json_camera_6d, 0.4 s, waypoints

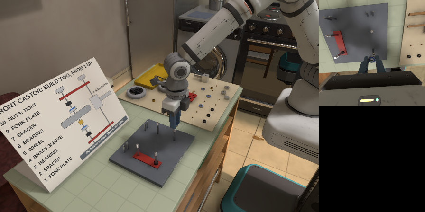R 56 60 834, 1 80 59, 51 -52 69, 21. Camera 1453, -1 -81 -59
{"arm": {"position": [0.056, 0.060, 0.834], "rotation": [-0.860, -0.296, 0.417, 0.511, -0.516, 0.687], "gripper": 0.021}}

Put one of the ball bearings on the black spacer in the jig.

{"arm": {"position": [-0.012, 0.138, 0.755], "rotation": [-0.859, -0.297, 0.416, 0.511, -0.512, 0.691], "gripper": 0.011}}
